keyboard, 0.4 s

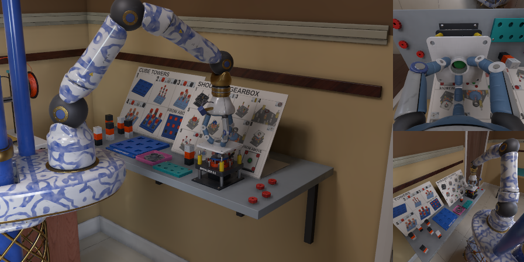R 79 447 1405, 0 100 0, -30 0 95, 36, tips 0 -25 146, 23 13 146, -23 14 146. Base. Camera 583, 0 28 96, 100 0 0

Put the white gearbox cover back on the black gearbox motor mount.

> f22 s1 x15
